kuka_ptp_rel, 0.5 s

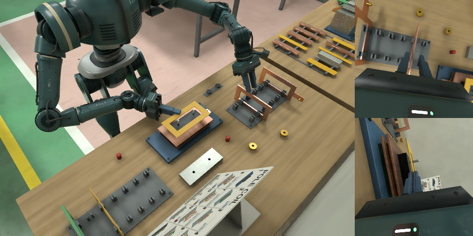R joints 29 35 -76 115 -55 -45 2, 454 -5 87, 87 49 0, 0 0 100, 1. L joints 55 50 -49 100 52 -82 38, 572 288 126, 50 -1 -87, 0 -100 1, 25. Torso joints 417. Base. Camera 941 -453 868, -46 43 -78, 67 75 1

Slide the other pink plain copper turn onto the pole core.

R: PTP_REL {A1 -1.09, A2 -0.26, A3 0.01, A4 -1.46, A5 -2.42, A6 0.64, A7 1.84}
R: GRIP(0.0)
L: PTP_REL {A1 -1.33, A2 -2.78, A3 -1.49, A4 -5.41, A5 -2.80, A6 3.84, A7 -1.73}
L: GRIP(0.2)
